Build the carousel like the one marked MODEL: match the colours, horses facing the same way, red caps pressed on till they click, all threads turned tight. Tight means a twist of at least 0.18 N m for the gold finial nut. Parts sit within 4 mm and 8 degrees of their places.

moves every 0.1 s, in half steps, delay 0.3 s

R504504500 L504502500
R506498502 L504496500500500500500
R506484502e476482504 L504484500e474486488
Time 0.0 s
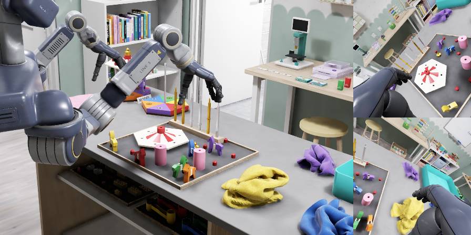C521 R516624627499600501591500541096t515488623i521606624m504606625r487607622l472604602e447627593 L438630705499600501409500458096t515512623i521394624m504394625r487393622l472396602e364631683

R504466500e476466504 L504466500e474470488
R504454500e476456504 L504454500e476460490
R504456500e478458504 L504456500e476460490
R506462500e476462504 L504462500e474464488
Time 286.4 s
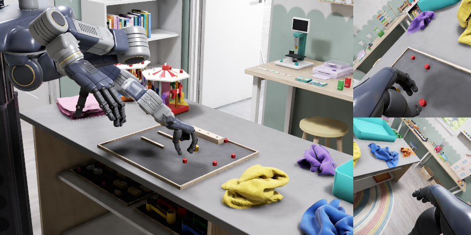C521 R453605536502600500593498463096t515488623i521606624m504606625r487607622l472604602e473579601 L508688673508600504409509459023t515473625i524435625m507434626r490460566l479461560e455646732

L502542500t500493500i500504501m500506500
L504536498i500505500m500506499
L504522498t500494499i500507499m500506499
L502510498t500494500i500507500m500506500
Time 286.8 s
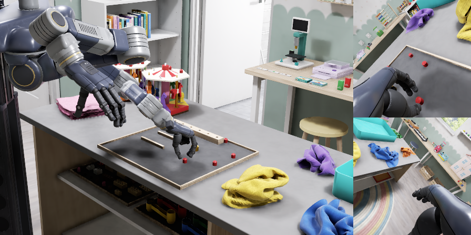C521 R453605536502600500593498463096t515488623i521606624m504606625r487607622l472604602e473579601 L508693673508600504409509459019t515470625i524436626m507436626r490460566l479461560e453648732

Lt500499500i500501500
Lt501496498i499502499m499500499r500499499
Lt501492497i498503498m499502498r500500497l500500497
Lt501492497m499501498
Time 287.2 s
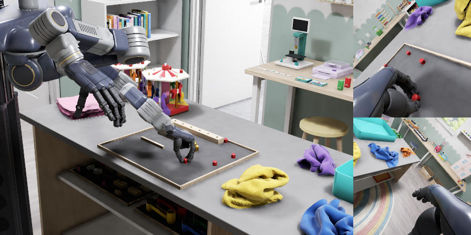C521 R453605536502600500593498463096t515488623i521606624m504606625r487607622l472604602e473579601 L508696673508600504409509459009t515466625i525441626m507442626r490460566l479461560e452649731

L504502500t501493498i499504499m500502499r500500497
L504482502r500500497l501500498
L504458502l501499498e506488516
L502434506t500494499r500499498e512480520
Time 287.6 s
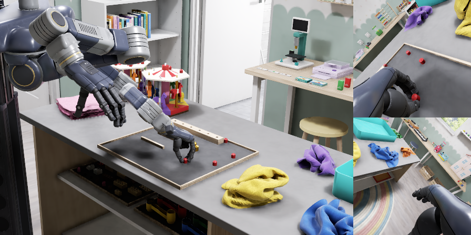C521 R453605536502600500593498463096t515488623i521606624m504606625r487607622l472604602e473579601 L508696673508600504409509459008t515465624i524440626m506442625r490460564l479461557e452649731

L500420518m500503499r500499498l500499498e508478526
L493430548i499505498e489484548
L487448576t501493498r500499498l500500498e467490570
L485462592t501492498r500499498e449494579
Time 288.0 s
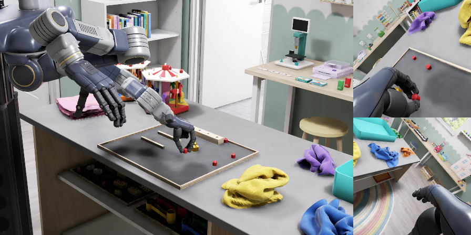C521 R453605536502600500593498463096t515488623i521606624m504606625r487607622l472604602e473579601 L508684674508600504409509459008t515465624i524440626m506442625r490460561l479460555e454646733

L483470598l500500499e435494581
L483474598r500499498e427492579
L483474596500500502500e421490575
L485472596e417488569
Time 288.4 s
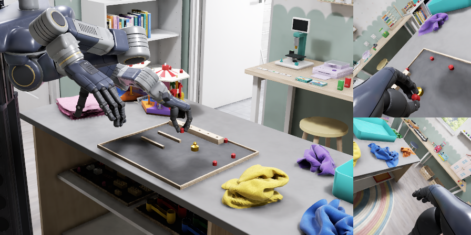C521 R453605536502600500593498463096t515488623i521606624m504606625r487607622l472604602e473579601 L504672691508600504409509459008t514465625i524441625m506443625r490459559l479460553e449643746

L483472598e409484565
L483472598e401482559
L483472598e397482549
L483472598e394480541
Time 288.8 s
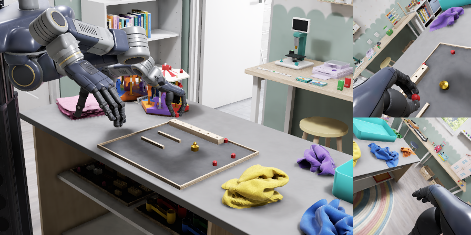C521 R453605537502600500593498463096t515488623i521606624m504606625r487607622l472604602e473579601 L499665713508600503409508459008t514465625i524441625m506442625r490458557l478459553e435641761

L485474598e392480533
L485472598e394480525
L483472598e396480517
L483472600e398478511
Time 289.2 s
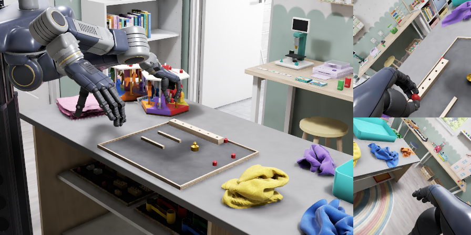C521 R453605537502600500593498463096t515488623i521606624m504606625r487607622l472604602e473579601 L494658736508600503409508459008t514465625i524441625m506442625r490458557l478459553e417637771

L483472600e404480505
L483472598e412482501
L483470598e420480497
L483470600e426480495
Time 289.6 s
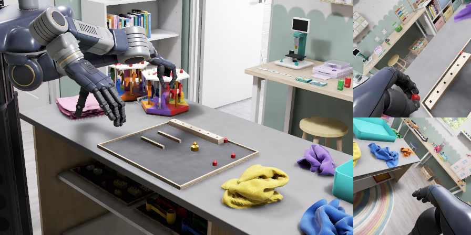C521 R453605537502600500593498463096t515488623i521606624m504606625r487607622l472604602e473579601 L490651758507600504409508459008t514465625i524441625m506442625r490458557l478459553e401632775

L483472600e436486493
L483472600e456510488
L483474600e478532482
L483484600e494540480
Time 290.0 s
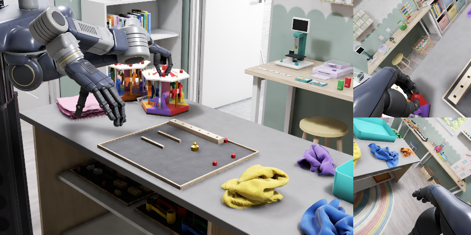C521 R453605537502600500593498463096t515488623i521606624m504606625r487607622l472604602e473579601 L485644780507600504409508459008t514465625i524441625m506442625r490458557l478459553e391626776

L483492602e502538482
L481500602e506528486
L481504600e498506496
L483504596e486486506
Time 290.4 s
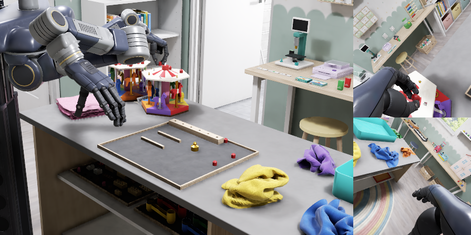C521 R453605537502600500593498463096t515488623i521606624m504606625r487607622l472604602e473579601 L480639803508600503409508459008t514465625i524441625m506442625r490458557l478459553e393630775

L485502590e484476510
L489502572e484480508
L493504550e482486504
L498504526
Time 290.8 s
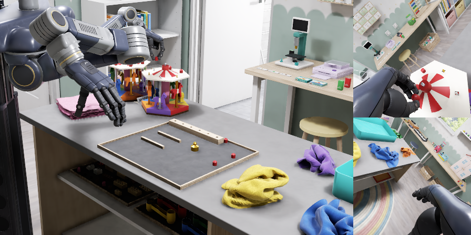C521 R453605537502600500593498463096t515488623i521606624m504606625r487607622l472604602e473580601 L475639825507600503409508459008t514465625i524441625m506442625r490458557l478459553e398631775

hold
hold
hold
L502518500
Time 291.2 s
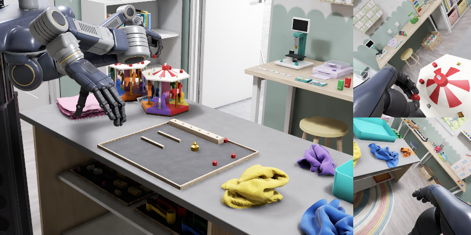C521 R453605537502600500593498463096t515488623i521606624m504606625r487607622l472604602e473579601 L474640834508600503409508459008t514465625i524441625m506442625r490458557l478459553e400626777

L502534500
L502540500
L500540500
L500542500
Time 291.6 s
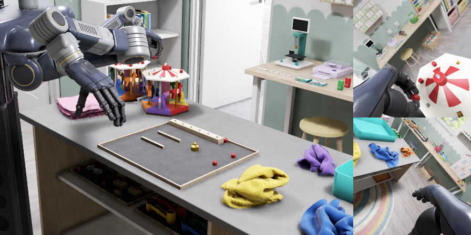C521 R453605537502600500593498463096t515488623i521606624m504606625r487607622l472604602e473579601 L473642834507600503409508459008t514465625i524441625m506442625r490458557l478459553e400627777

L502542500
L504532500
L504520500
hold
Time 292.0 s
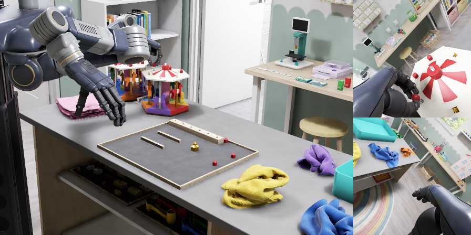C521 R453605537502600500593498463096t515488623i521606624m504606625r487607622l472604602e473579601 L473651834507600504409508459008t514465625i524441625m506442625r490458557l478459553e399632775

hold
hold
L502502500500496500500t500496499i500502500m500502500
L504502500500494500500t500499500i500501500m500501500
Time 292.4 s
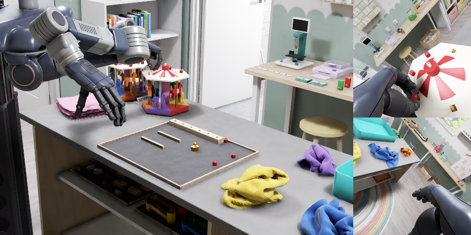C521 R453605537502600500593498463096t515488623i521606624m504606625r487607622l472604602e473579601 L473654834508600504409508459008t514465625i524441625m506442625r490458557l478459553e399634773

L504502498500496500500t500502500i500499500m500499500
L504500498t500503500i500497500m500497500
L502486498500502500500t500504500i500496500m500495500
L504474498500506500500t501496499i500502499m500501499r500502509l501502507e472486506
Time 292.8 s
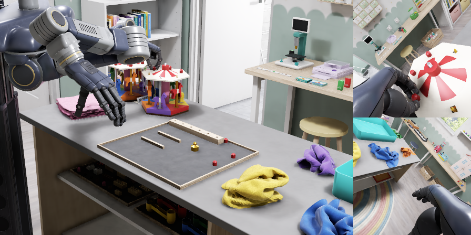C521 R453605537502600500593498463096t515488623i521606624m504606625r487607622l472604602e473579601 L473654834508600504410508456009t514465625i524440626m506442626r490458557l478459553e399635773

L504482498t501490498i499506499m500505499r500502507l501501506
L502496500500502500500t501495500i500504500m500503500r500501507l500501506
L504504500t500499500i499500500m500499500l500500502
L504504500t500496499i500501499m500501499r500499500l500500499
